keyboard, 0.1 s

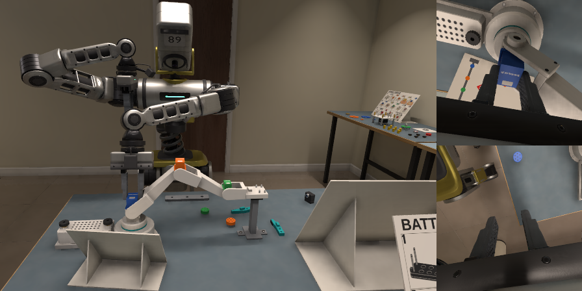R -309 186 1027, 0 100 0, 8 0 -100, 35. L -224 373 741, 3 96 -26, 99 0 13, 29. Base. Camera 513, 1 28 96, 100 -4 0

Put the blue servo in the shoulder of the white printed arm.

L> a1 z15
